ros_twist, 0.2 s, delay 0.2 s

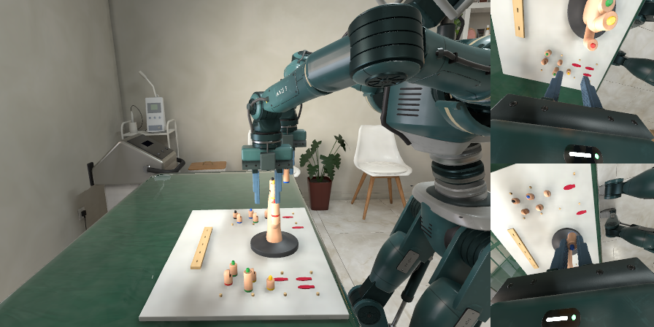R 400 -97 208, 0 1 -100, -100 -1 0, 17. L 464 132 206, 1 0 -100, -100 -3 -1, 35. Base. Camera 478 810 452, 5 -97 -24, -100 -4 -4

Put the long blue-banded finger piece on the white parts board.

right_twist: {linear: {x: -0.051, y: -0.102, z: -0.203}, angular: {x: 0.00, y: 0.00, z: 0.00}}
right_gripper: {position: 0.010}
left_twist: {linear: {x: -0.027, y: -0.162, z: 0.038}, angular: {x: 0.00, y: 0.00, z: 0.00}}
left_gripper: {position: 0.035}
cmd_vel: {linear: {x: 0.000, y: 0.000}, angular: {z: 0.00}}
